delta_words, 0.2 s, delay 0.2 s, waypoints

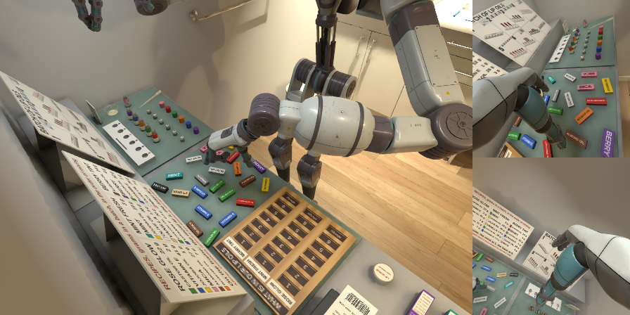R -277 234 710, 0 100 0, -71 0 -70, 119, tips 21 -13 152, 30 130 154, 6 130 155. L -58 664 630, 1 100 6, 99 0 -12, 83, tips 21 14 152, 22 -126 154, 8 -54 93. Camera 782, -3 71 70, 100 4 0

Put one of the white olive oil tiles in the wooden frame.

R down 1 L left 30 down 10 away 45 tipnear 2 cw 7 tipleft 1 open 1t500500500i500496498m500500500
